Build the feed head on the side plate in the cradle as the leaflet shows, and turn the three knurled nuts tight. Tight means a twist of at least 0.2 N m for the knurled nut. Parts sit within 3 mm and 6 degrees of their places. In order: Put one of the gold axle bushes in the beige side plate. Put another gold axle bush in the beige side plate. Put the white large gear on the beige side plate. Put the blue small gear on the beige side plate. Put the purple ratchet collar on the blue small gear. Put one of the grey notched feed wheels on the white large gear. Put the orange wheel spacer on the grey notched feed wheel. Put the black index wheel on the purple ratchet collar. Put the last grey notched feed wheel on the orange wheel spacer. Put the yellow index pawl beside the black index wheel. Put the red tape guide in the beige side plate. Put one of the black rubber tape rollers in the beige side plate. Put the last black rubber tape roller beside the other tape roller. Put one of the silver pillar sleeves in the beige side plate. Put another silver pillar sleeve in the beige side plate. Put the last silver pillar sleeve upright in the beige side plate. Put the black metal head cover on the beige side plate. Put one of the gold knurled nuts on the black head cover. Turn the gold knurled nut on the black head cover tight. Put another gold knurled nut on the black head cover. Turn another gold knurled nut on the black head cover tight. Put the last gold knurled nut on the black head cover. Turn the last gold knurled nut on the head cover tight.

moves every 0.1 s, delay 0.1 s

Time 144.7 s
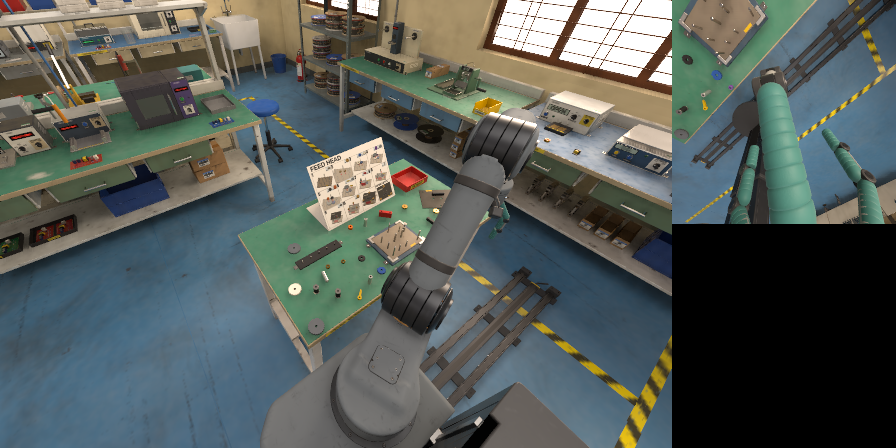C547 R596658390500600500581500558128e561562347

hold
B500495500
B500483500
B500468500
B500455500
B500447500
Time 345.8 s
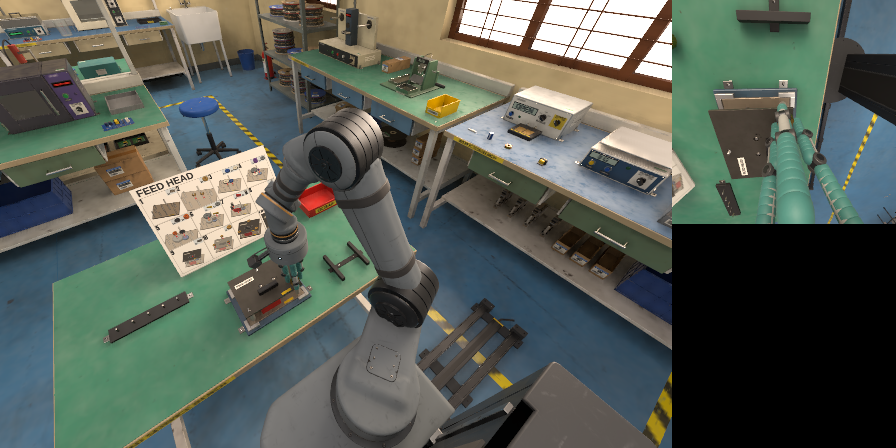C547 R466673355500600500598500480025e499555334

R500502500500561500500
R500502500500561500500
R500502500500560500500
R500502500500560500500e501503500
R500502500500552500514
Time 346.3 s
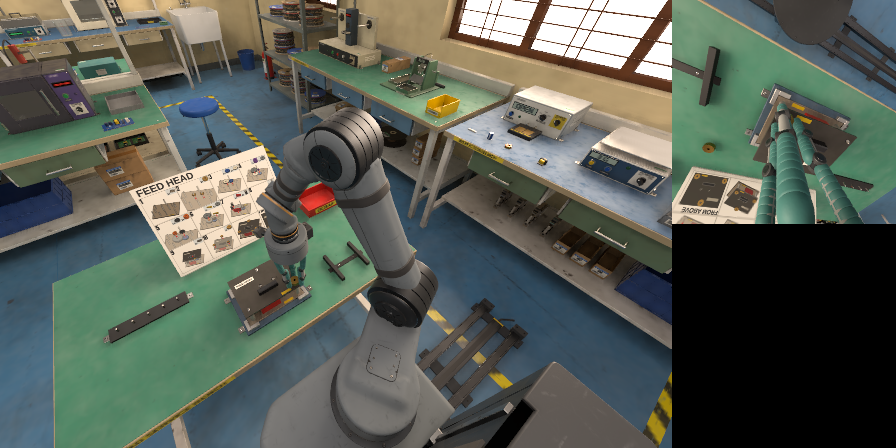C547 R466673355500600500514500401025e499555334

R500502500500511500510
R499502500500467500500
R499500500500444500500
R500500500500441500500
R501500500500440500500
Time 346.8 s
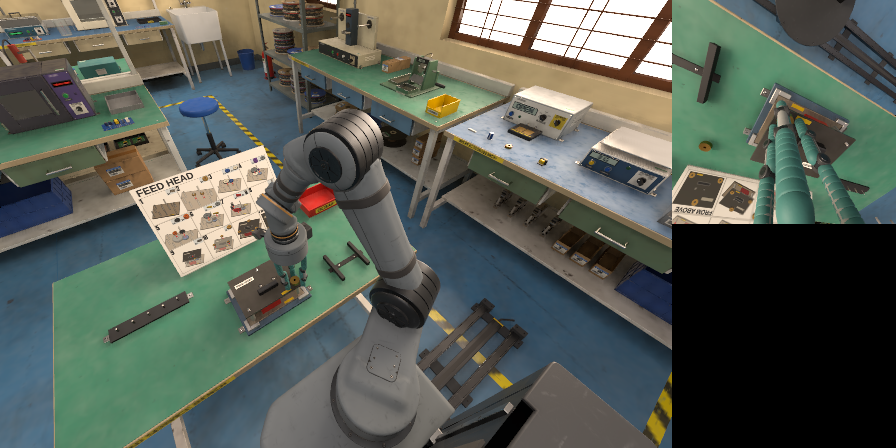C547 R466674355500600500540500408035e499555334

R500500500500440500500
R500500500500440500500
R500500500500441500500
R500500500500440500500
R500500500500441500500
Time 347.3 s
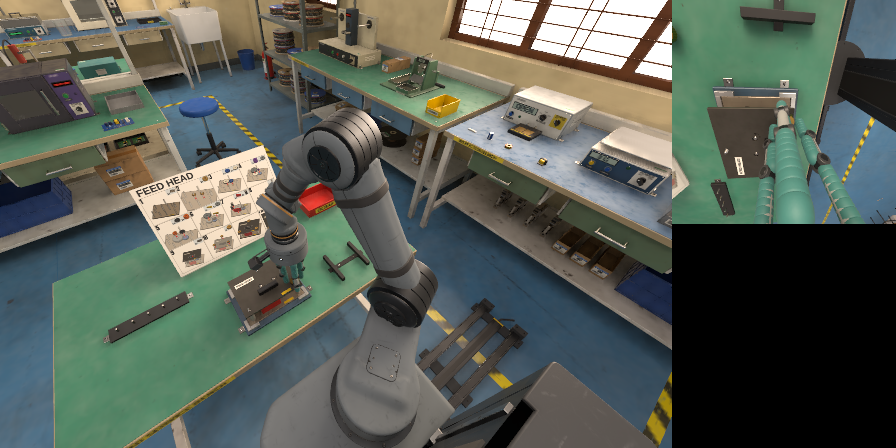C547 R466674355500600500600500496035e498555334

R500500500500441500500
R500500500500440500500
R500500500500440500500e503502499
R500500501500440500500
R501500500500441500500
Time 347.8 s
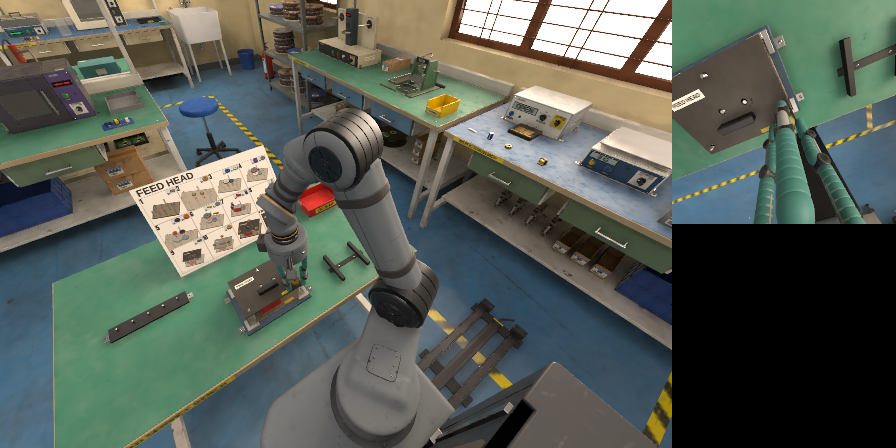C547 R466674355500600500548500588035e499555333

R500500500500441500500
R499500500500441500500
R500500500500441499500
R500500500500440499500
R500500500500441500500
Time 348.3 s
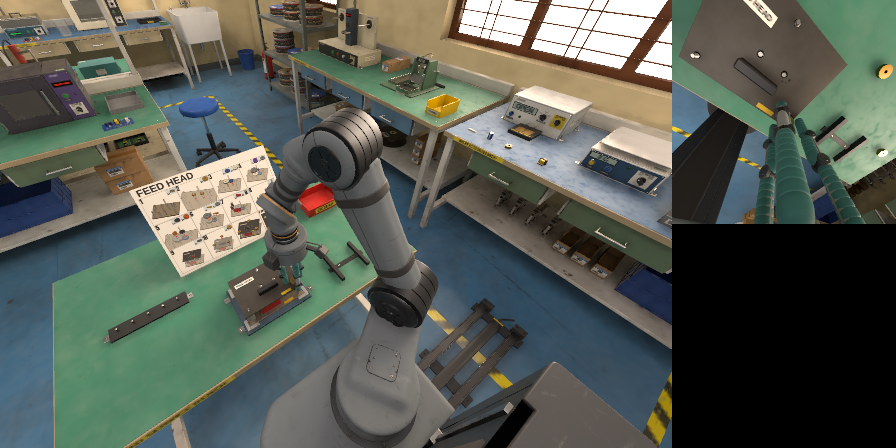C547 R466674355500600500442500581035e498555334

R500500500500441500500
R501500500500440500500
R500501500500440500500
R500501500500445500500
R500500500500466500500
